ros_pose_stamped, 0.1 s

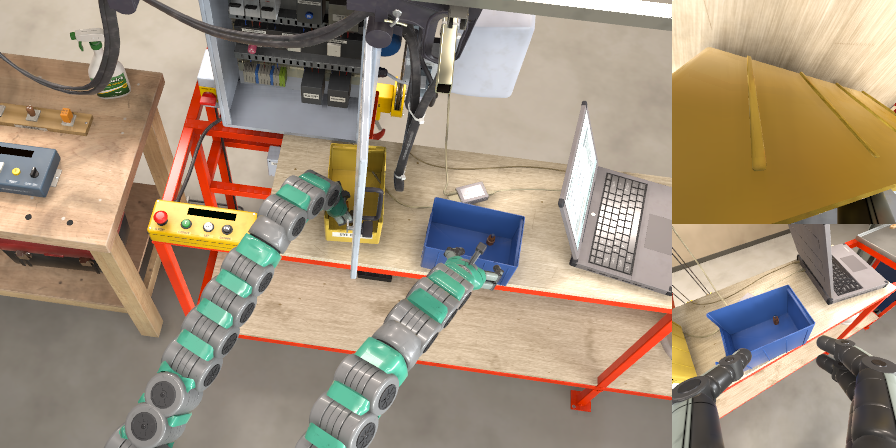R 778 -359 1185, 69 -20 -70, -27 -96 1, 72, tips 0 -45 145, 12 44 146, -12 44 147. L 905 7 1007, 42 -16 -89, 79 56 27, 28, tips 0 23 146, 12 -22 147, -12 -21 147. Camera -39 -298 2731, 45 16 -88, 36 -93 2
right_pose: {position: {x: 0.7775, y: -0.3587, z: 1.1848}, orientation: {x: 0.913, y: -0.125, z: 0.385, w: 0.056}}
right_gripper: {position: 0.0717}
right_thumb: {thumb_x: 0.0000, thumb_y: -0.0449, thumb_z: 0.1452}
right_index: {index_x: 0.0115, index_y: 0.0435, index_z: 0.1462}
right_middle: {middle_x: -0.0115, middle_y: 0.0441, middle_z: 0.1465}
left_pose: {position: {x: 0.9046, y: 0.0071, z: 1.0065}, orientation: {x: 0.470, y: 0.852, z: 0.032, w: 0.227}}
left_gripper: {position: 0.0276}
left_thumb: {thumb_x: 0.0000, thumb_y: 0.0230, thumb_z: 0.1456}
left_index: {index_x: 0.0115, index_y: -0.0220, index_z: 0.1470}
left_middle: {middle_x: -0.0115, middle_y: -0.0214, middle_z: 0.1467}

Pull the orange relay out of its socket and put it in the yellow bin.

right_pose: {position: {x: 0.7774, y: -0.3590, z: 1.1848}, orientation: {x: 0.913, y: -0.125, z: 0.385, w: 0.056}}
right_gripper: {position: 0.0723}
right_thumb: {thumb_x: 0.0000, thumb_y: -0.0452, thumb_z: 0.1452}
right_index: {index_x: 0.0115, index_y: 0.0439, index_z: 0.1462}
right_middle: {middle_x: -0.0115, middle_y: 0.0447, middle_z: 0.1465}
left_pose: {position: {x: 0.9033, y: 0.0085, z: 1.0146}, orientation: {x: 0.471, y: 0.851, z: 0.036, w: 0.229}}
left_gripper: {position: 0.0283}
left_thumb: {thumb_x: 0.0000, thumb_y: 0.0231, thumb_z: 0.1456}
left_index: {index_x: 0.0115, index_y: -0.0216, index_z: 0.1470}
left_middle: {middle_x: -0.0115, middle_y: -0.0219, middle_z: 0.1468}
